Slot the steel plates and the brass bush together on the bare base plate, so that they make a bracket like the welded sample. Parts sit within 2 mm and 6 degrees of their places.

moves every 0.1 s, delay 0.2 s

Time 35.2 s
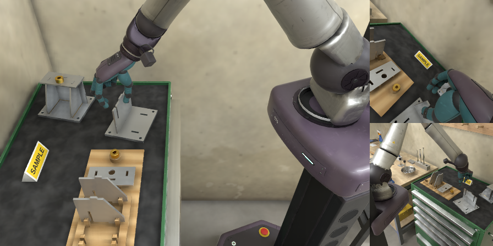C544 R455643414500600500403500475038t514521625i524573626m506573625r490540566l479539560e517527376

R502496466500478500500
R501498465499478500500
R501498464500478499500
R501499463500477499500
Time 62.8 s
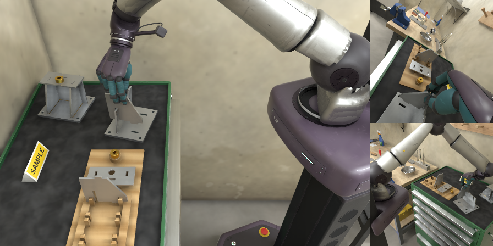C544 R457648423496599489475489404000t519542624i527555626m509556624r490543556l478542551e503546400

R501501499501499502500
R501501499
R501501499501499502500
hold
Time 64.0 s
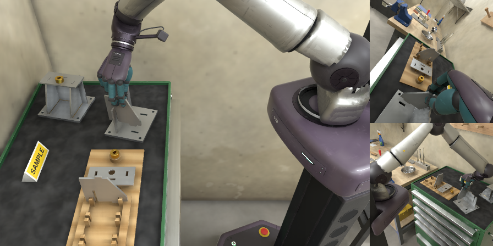C544 R457650423494599491476489404000t517542624i522556626m506556624r490543556l478542551e503547399

R502507500
R502508500
R502507499t504535480i495479490
R502506499
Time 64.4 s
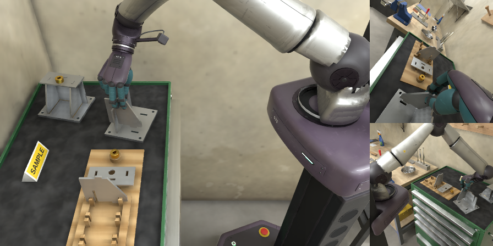C544 R457653423494599491475489404000t517542624i524555625m506556624r490543556l478542551e502548400

R501505499
R502504499
R502503499
R502502499
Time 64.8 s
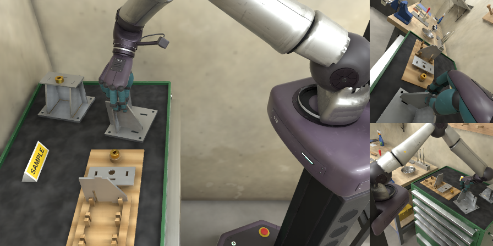C544 R457655423494599491475490404000t517542624i524555626m506556624r490543556l478542551e501550400

hold
hold
hold
hold
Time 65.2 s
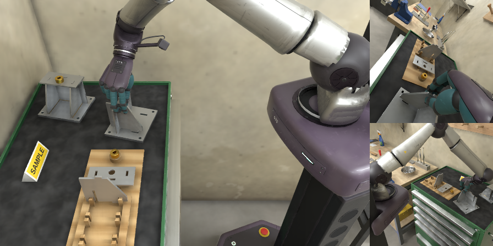C544 R457656423494599491475489404000t517542624i524555626m506556624r490543556l478542551e501550400

R502499500500500501500
R503500500500500502500t503534480i494479489e502498504
R503501500
hold
R502501499
R501501499t503535480i493481491
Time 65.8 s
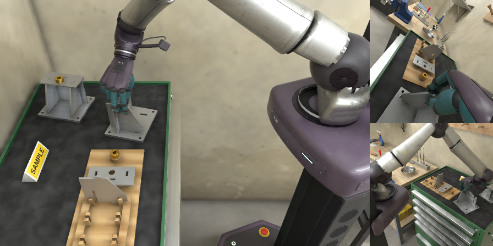C544 R457656423493599491475489404000t517542624i526554625m506556624r490543556l478542551e502550401

R501502499
R501503499
Ri495479489
hold
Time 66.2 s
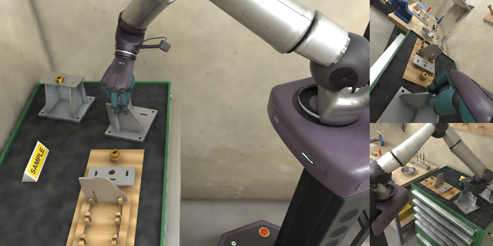C544 R457657423492599491475489404000t516542624i524555625m506556624r490543556l478542551e502550401

hold
R502501499500501500500
hold
R502501499499502501500
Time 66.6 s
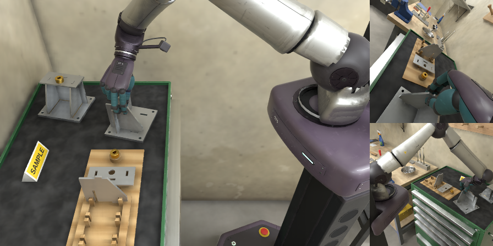C544 R457657423492599491475489404000t516542624i523555625m506556624r490543556l478542551e502550402

R502501499499502501500
R503500499499502501500
R503500499499502501500
R502500499499503501500
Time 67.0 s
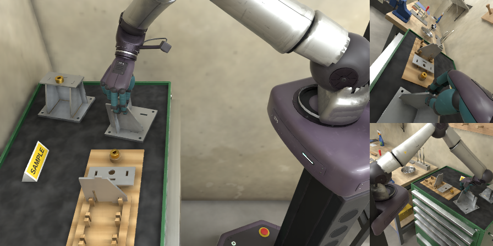C544 R457657423491599490473488404000t516542624i523555625m506556624r490543556l478542551e502550402

hold
R502500499500502501500
hold
hold
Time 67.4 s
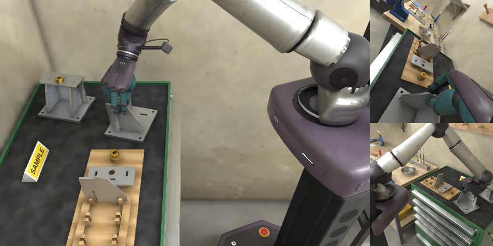C544 R458657423490599490471487405000t515542624i523555625m506557624r490543556l478542551e502549402

hold
R501499499
R501498499
R501497498
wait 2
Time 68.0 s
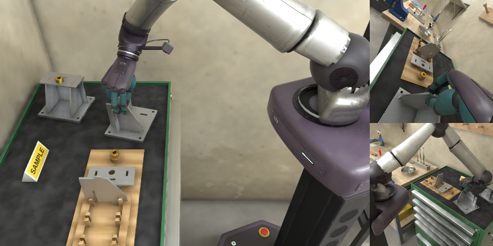C544 R458657423490599490470487405000t515542624i523555625m506557624r490543556l478542551e502549402

R501497499
hold
hold
R501497500500499500500
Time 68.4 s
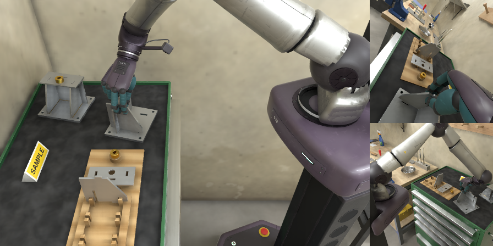C544 R458656423490599490470487405000t515542624i523555625m506556624r490543556l478542551e502549402

hold
hold
R501499500500499501500t504534481m499486492
hold
R501500500
